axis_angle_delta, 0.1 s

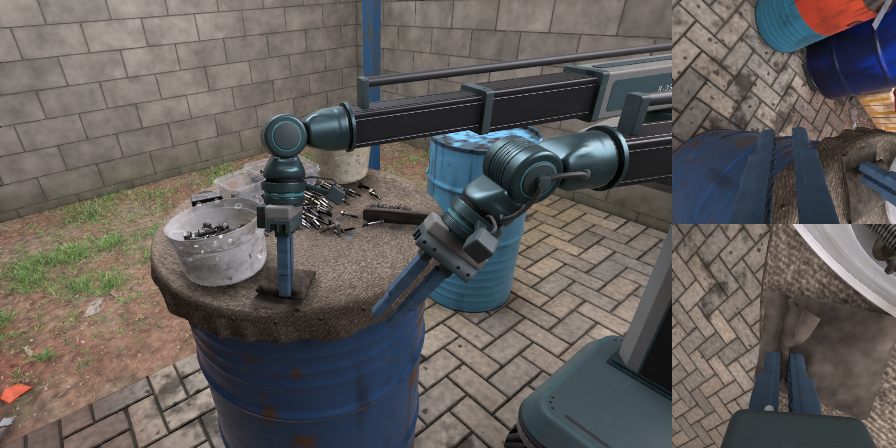R 879 -357 25, 22 23 -95, -65 -69 -32, 6. L 825 -172 70, 59 -26 -76, 52 -60 61, 13. Camera 1101 129 439, -48 -72 -50, -81 58 -5

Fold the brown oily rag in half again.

right position: 0.0 0.0 -0.2; rotation: -0.85 0.53 -0.02 1.2; gripper: 2.1
left position: 0.0 0.0 0.0; rotation: -0.62 -0.77 -0.14 0.1
